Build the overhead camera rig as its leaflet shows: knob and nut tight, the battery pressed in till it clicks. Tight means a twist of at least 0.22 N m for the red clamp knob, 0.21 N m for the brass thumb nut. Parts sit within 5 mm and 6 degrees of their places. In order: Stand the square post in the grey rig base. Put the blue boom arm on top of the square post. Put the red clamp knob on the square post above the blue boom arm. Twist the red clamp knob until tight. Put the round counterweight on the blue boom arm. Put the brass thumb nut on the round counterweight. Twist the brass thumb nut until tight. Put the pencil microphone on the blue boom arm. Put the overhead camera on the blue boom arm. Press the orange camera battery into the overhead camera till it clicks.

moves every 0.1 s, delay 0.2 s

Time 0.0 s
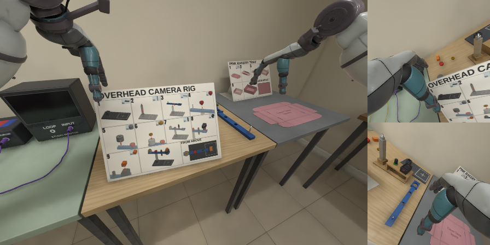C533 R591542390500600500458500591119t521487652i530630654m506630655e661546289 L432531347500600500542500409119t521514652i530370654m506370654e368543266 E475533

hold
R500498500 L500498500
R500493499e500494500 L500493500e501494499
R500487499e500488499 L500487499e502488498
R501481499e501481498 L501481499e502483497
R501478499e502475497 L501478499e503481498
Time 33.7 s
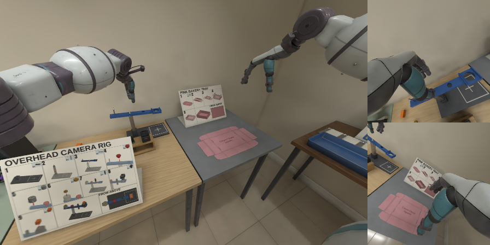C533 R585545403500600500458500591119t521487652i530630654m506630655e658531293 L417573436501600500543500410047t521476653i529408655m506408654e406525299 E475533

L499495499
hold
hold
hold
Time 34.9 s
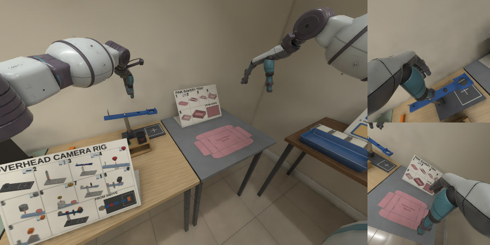C533 R585545403500600500458500591119t521487652i530630654m506630655e658531292 L417568436500600500543500410047t521476653i529408655m506408654e406523298 E475533

B513532448
B513534444
B514535442
B514536441
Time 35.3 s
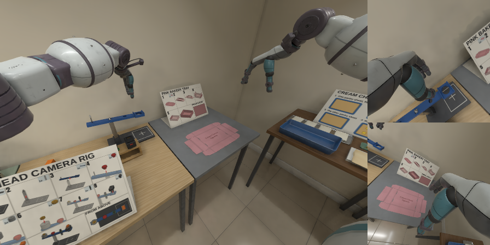C533 R585545403500600500458500591119t521487652i530630654m506630655e658531293 L417568436500600500543500410047t521476653i529408655m506408654e406523299 E475533

L500499500 B514536442
B513534444
B512531448
B511528454
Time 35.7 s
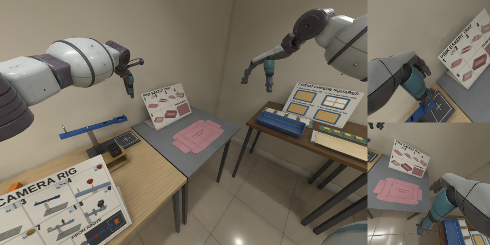C533 R585544403500600500458500591119t521487652i530630654m506630655e659531293 L417568436500600500543500410047t521476653i529408655m506408654e407523299 E475533

B509525460
B507521467
B506516474
B504510483
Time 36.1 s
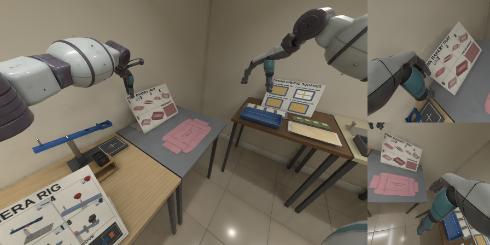C533 R585545403500600500458500591119t521487652i530630654m506630655e659531293 L417568436500600500543500410047t521476653i529408655m506408654e407523299 E475533

B502504492
hold
hold
hold
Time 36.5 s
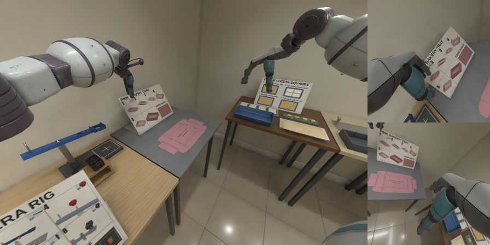C533 R585544403500600500458500591119t521487652i530630654m506630655e659531293 L417568436500600500543500410047t521476653i529408655m506408654e407523299 E475533

hold
hold
hold
hold
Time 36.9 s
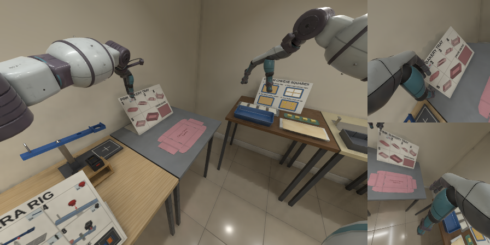C533 R585544403500600500458500591119t521487652i530630654m506630655e659531293 L417568436500600500543500410047t521476653i529408655m506408654e406523299 E475533

hold
hold
hold
E513496
E540487
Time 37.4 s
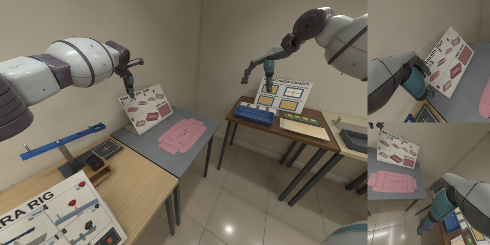C533 R585545403500600500458500591119t521487652i530630654m506630655e658531293 L417568436500600500543500410047t521476653i529408655m506408654e406523299 E475533

E575476
E606465
E625459
E629457
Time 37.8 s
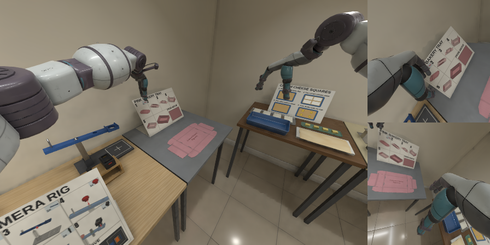C529 R617546382500600500476500597119t521487652i530630654m506630655e668532261 L458569447500600500525500403047t521476653i529408655m506408654e422524315 E486530

E617462
E590471
E554482
hold
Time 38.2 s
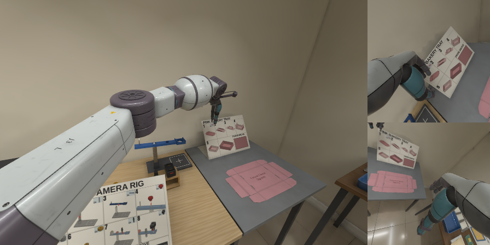C519 R679550300500600500529500596119t521487652i530630654m506630655e661536169 L575573437500600500472500404047t521476653i529408655m506408654e476528341 E517520

hold
hold
hold
hold
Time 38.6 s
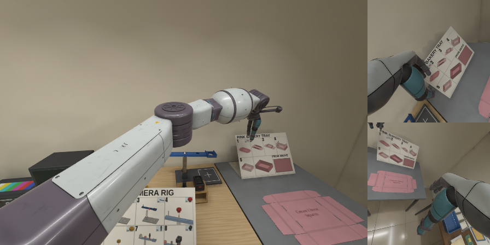C517 R687551275500600500541500591119t521487652i530630654m506630655e652537148 L602574425500600500460500409047t521476653i529408655m506408654e492529343 E524517

hold
L490503498500498500500t501501500i500498500m500498500
L477506495500495500500t501503500i500496500m500496500
L462509494500492500500m500497500
L452510492500490500500e447494515
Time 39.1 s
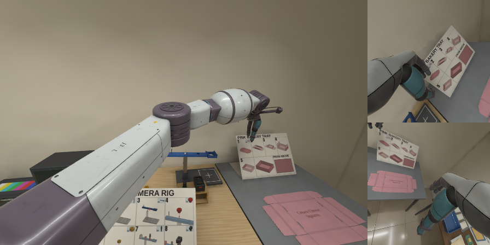C517 R687551275500600500541500591119t521487652i530630654m506630655e651537148 L600575424500600500462500408049t521476653i529407655m506407654e489529344 E525517

L446509491499488500500e444492512
L445505489499487500500e448490509
L446505490499486501500
L446503493499486501500
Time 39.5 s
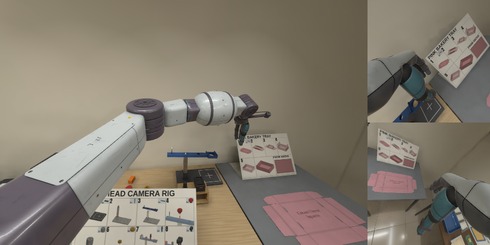C517 R687551275500600500541500591119t521487652i530630654m506630655e652538148 L577580420501600501479501402054t522479653i529405655m506405654e462526351 E525517

L445502496498486501500e457495502
L443500496498485501500e458493499
L442499493499485501500e458494498
L442498491499484501500e458494496
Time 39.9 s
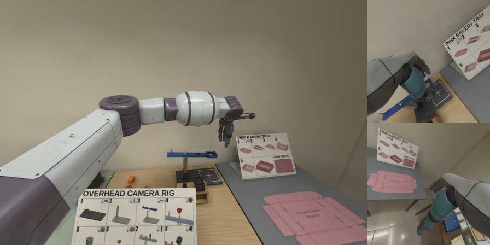C517 R687551275500600500541500591119t521487652i530630654m506630655e652538148 L553580417501600500500500400054t522479653i529405655m506405654e442524352 E525517

L443499492499484501500e461496495
L444500493499484501500e461499494
L445500492499484501500e463499493
L445497492499483501500e465498492
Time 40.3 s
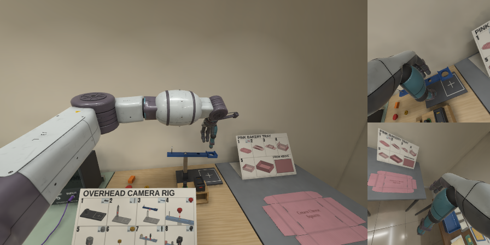C517 R687551275500600500541500591119t521487652i530630654m506630655e652537148 L528580413501600501523500403054t522479653i529405655m506405654e424522350 E525517

L443504492498483501500e467501492
L443506494499483501500e466504491
L444507494499483501500e466505490
L444510493499483501500e467506489
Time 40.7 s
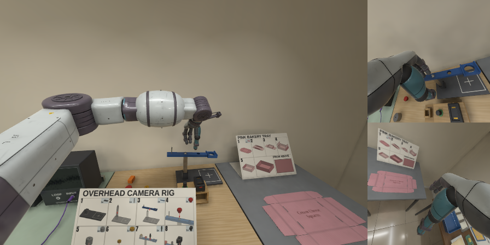C517 R687551275500600500541500591119t521487652i530630654m506630655e652537148 L504581410502600501547500411054t522479653i529405655m506405654e407523346 E525517

L445508493499484501500e468505488
L445510492499484502500e467508487
L445511492499483501500e468508486
L445517491499483501500e470511486
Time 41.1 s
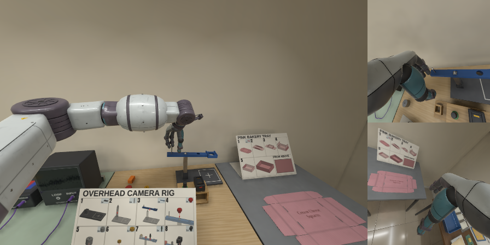C517 R687551275500600500541500591119t521487652i530630654m506630655e652538148 L481585407501600501566500425054t522479653i529405655m506405654e392527341 E525517

L447519492499484501500e470512485
L448522494499484501500e472513485
L449524495499484501500e473515485
L450527496499484501500e475515485
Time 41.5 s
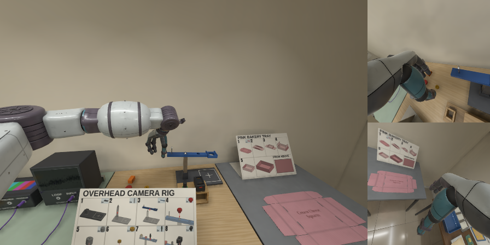C517 R687551275500600500541500591119t521487652i530630654m506630655e652537148 L457593403501600501582500443054t522479653i529405655m506405654e378532334 E525517

L452530494500485501500e477514485
L455533492500485501500e480514486
L459537493500486500500e481515486
L461541495500487500500e486515489
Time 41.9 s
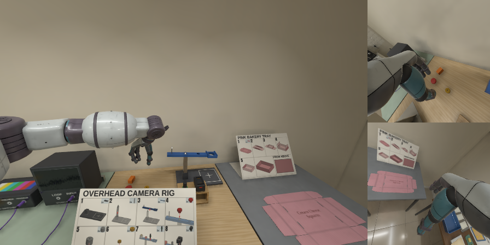C517 R687551275500600500541500591119t521487652i530630654m506630655e652537148 L437606400500600500593500464054t522479653i529405655m506405654e368538327 E525517

L464544496499487501500
L469545497499487501500
L474541497500489500500
L478534497501491500500
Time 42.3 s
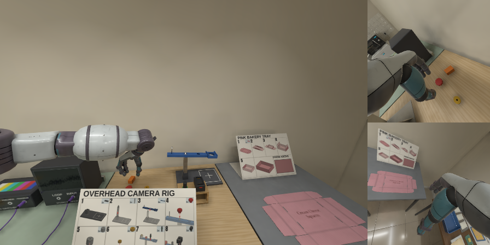C517 R687551275500600500541500591119t521487652i530630654m506630655e652538148 L421625398500600499599500483054t522479653i529405655m506405654e363545323 E525517

L484525497501494500500
L491517497500496500500e501502501
L497509499
hold
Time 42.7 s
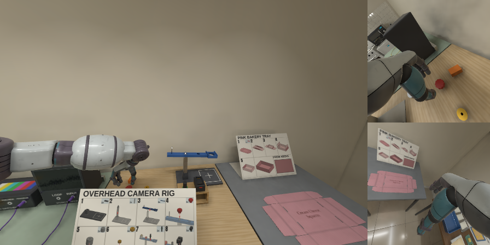C517 R687551275500600500541500591119t521487652i530630654m506630655e652537148 L414637397500600500600500493054t522479653i529405655m506405654e362549322 E525517

L500501500
hold
hold
hold
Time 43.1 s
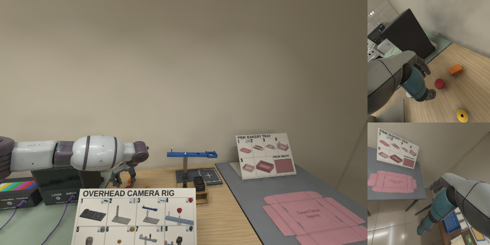C517 R687551275500600500541500591119t521487652i530630654m506630655e652537148 L414637397500600500600500493054t522479653i529405655m506405654e362548322 E525517

L501506508
L502513514
L501520514
L500523510t500498500i500502500m500502500
L499522505t500494500i500506500m500505500
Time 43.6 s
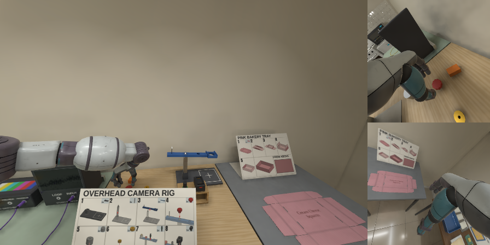C517 R687551275500600500541500591119t521487652i530630654m506630655e652537148 L414641401500600500600500493054t522479653i529405655m506405654e365550325 E525517

L499517501t500491500i500509500m500508500
L500510500t500489500i500511500m500510500
L500503500t500490500i500511500m500511500
Lt500492500i500506500m500505500
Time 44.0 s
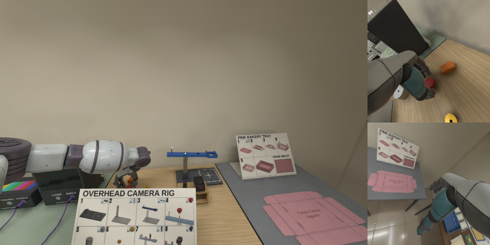C517 R687551275500600500541500591119t521487652i530630654m506630655e652537148 L414650403500600500600500493040t522472653i529412655m506411654e367552327 E525517

Lt500499500i500504499m500500499
Lt501490497i500508497m500502498
Lt501482495i500512496m500505498
Lt502479494i500513496m500506498
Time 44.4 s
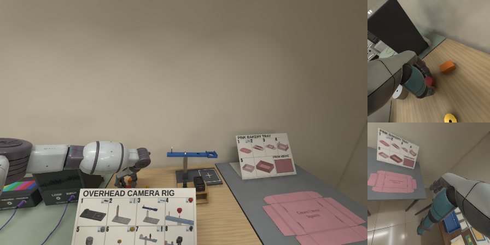C517 R687551275500600500541500591119t521487652i530630654m506630655e652537148 L414650403500600500600500493033t522470654i530417655m506416654e367552327 E525517

Lt502479494i500515496m500507498
hold
Lt502480495m501507498
L500498500
